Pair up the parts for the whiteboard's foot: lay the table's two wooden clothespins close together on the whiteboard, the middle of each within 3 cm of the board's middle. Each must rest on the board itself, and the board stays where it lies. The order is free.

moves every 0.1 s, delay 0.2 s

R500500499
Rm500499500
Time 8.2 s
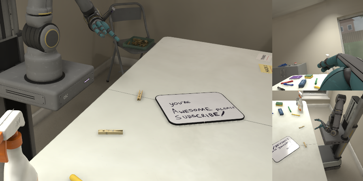C527 R485576504570540440456458421081t513490603i518589604m503589605e429514510

Ri498500500m500484499
Ri496500500m500463488
Ri496500500m501453468
Ri497500500m502465463
Rm501485473
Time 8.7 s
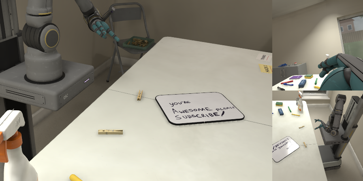C527 R485576504570540440456458421073t513490603i515589604m503561599e429514510

hold
Rm500499494
hold
R501500499
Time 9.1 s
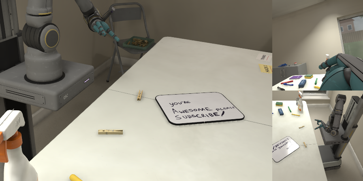C527 R485576504570540440456458421061t513490603i513589604m505537566e429514510

hold
Re503495506
Re505491509
Re508487513
R500501499e509486515
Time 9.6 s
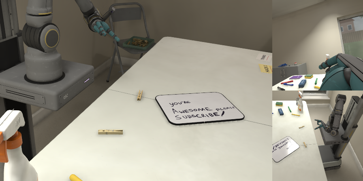C527 R485576504570540440456458421061t513489603i513589604m505536563e429513511

Re510485517
Re511484519
Re512483521
Re513483522
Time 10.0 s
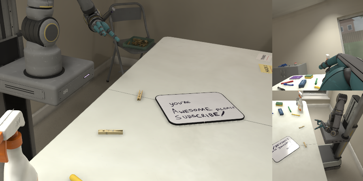C527 R485576504570540440456458421061t513489603i513589604m505536563e432509516

Re513484523
Re513485522
Re513486522
Re513487521
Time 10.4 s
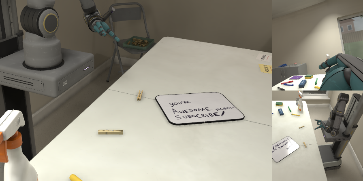C527 R485576504570540440456458421061t513489603i513589604m505536563e437503523

Re513488521
Re512489521
Re511491519
R500499499e510492516
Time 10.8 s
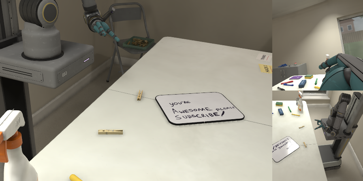C527 R485576504570540440456458421061t513489603i513589604m505536563e442499531

Re508494512
Re506495509
hold
hold
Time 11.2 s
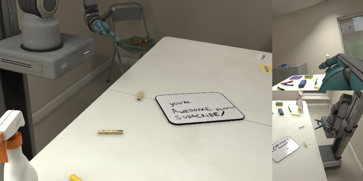C527 R485576504570540440456458421061t513489603i513589604m505536563e445496537

hold
hold
R501499498
R504499496
R508501493501499499500
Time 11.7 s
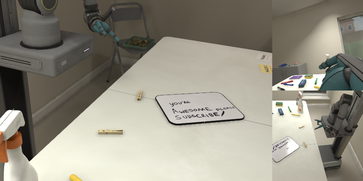C527 R485576504570540440456458421061t513489603i513589604m505536563e446496538

R514502488501498497500e511501498
R519504483501496496500e516503496
R524506477502495496500e521505492
R528509472503494496500e523506489
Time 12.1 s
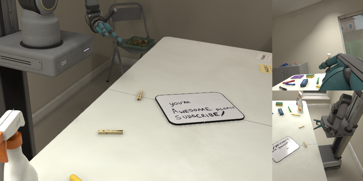C527 R488576501571539442456459420061t513489603i513589604m505536563e447496538

R530512466504494496500e526506485
R530516461505493496500e530507480
R528520456507493497500e532509474
R523526451510492499500e533509468
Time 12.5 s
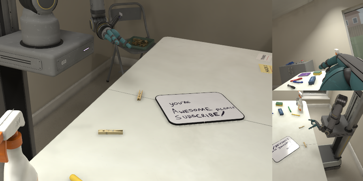C527 R498580492577537448460464416061t513489603i513589604m505536563e455497535

R517532448513493501500e532510462
R508538446516493502500e531511456
R498544446520495504500e528512449
R487549447523496506500e523512443
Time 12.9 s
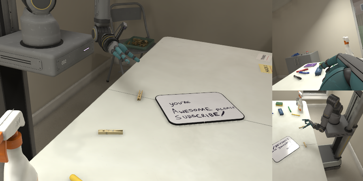C527 R506589476581541459467475409061t513489603i513589604m505536563e467501525

R479549451524497508500e516512439
R475545456523495509500e508510437
R474535461518492509500e500507439
R476525465513488509500e493504443
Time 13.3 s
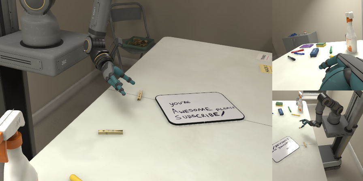C527 R502606458580555475472497404061t513489603i513589604m505536563e476506506

R478515468507483509500e487501448
R479507471502479509500e483498453
R477502474499477509500e479497457
R473499477497477509500e477496462
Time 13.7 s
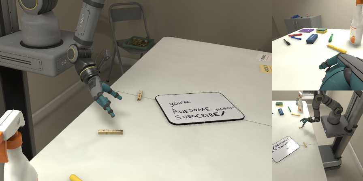C527 R494615447575566495486509401061t513489603i513589604m505536563e475508486

R469498481496477508500e476497466
R466499486496477507500e478500469
R464501491497478505500e481505472
R463502495498480502500e488513474
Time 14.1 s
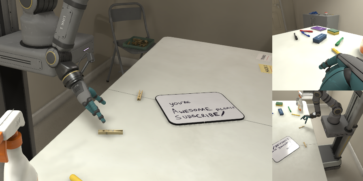C527 R484616440567573512513505401061t513489603i513589604m505536563e467507472

R467504498499483498500e498523477
R476505500500487495500e507529482
R487505501501491494500e512531489
R494503502501494494500e514527496
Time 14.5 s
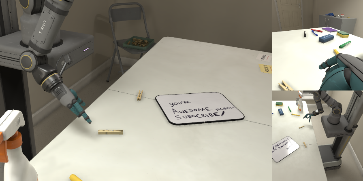C527 R471616438562575525535502406061t513489603i513589604m505536563e462511463

R497502502501496495500e513522499
hold
R500500500500499498500e505510500
R500500500
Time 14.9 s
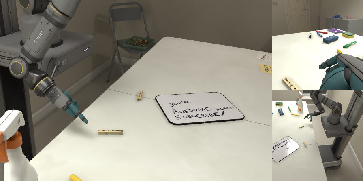C527 R469618439564570530542501409061t513489603i513589604m505536563e467521460

hold
hold
hold
R514504502500503500500t500505501i500495501
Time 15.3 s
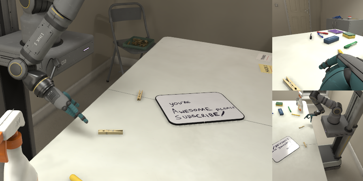C527 R469618439565570530542500409061t513489603i513589604m505536563e468523460

R529509505500506500500t500511501i500490501
R542516508500509500500t500512501i500487501
R546522509500510500500t500513500i500487500
R541527508500510500500t500512500i500487500e515510513
R533529506500509500500t500512500i500488500e514518509
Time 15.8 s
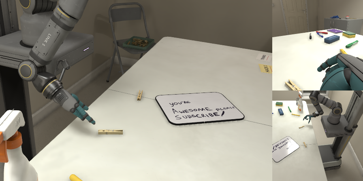C527 R477620440567570527537500407046t513499605i513579605m505536563e470522463

R521528504500506500500t500504500i500497500e511521504
R512524502t501515498i501486498m500500498e507521500
R505518501t500502500i500496500m500500499
R502513500t500503500
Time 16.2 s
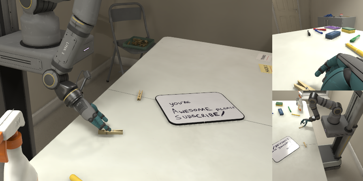C527 R489630442569569520527500404027t513512605i513565605m505536563e475527466

Rt500508499i500492499
Rt501520495i502480494m500500498
Rt499499500i500503500m500500501
Ri499510502
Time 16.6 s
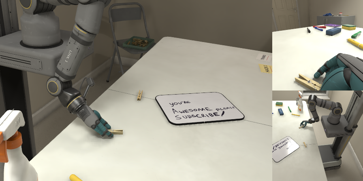C527 R490635443570569519527500404017t514518604i513559605m505536562e476532466

R500500500t498488502i498513502
Rt498498501i499501501
Rt499504500i500497500
R501501500t499506500i500496500
